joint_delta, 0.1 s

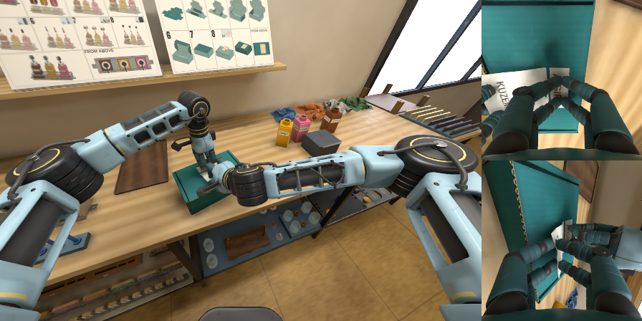R joints 94 24 -102 118 33 -59 81, 489 82 110, 68 46 -58, 47 33 82, 0, tips 19 -14 126, 19 -1 121, -19 1 122, -19 -11 126. L joints 87 26 -80 74 -96 97 81, 558 127 89, 2 1 -100, 84 54 2, 0, tips 19 6 129, 19 -7 130, -19 -7 130, -19 6 130. Torso joints 572. Base. Head 0 43. Camera 135 0 498, 73 0 -68, 0 -100 0

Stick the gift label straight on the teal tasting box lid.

R506512504524504488503503t500498503i500507506m500504505r500498502 L495500497499497495499500t500501501i500500501m500500501r500501500 B500500500
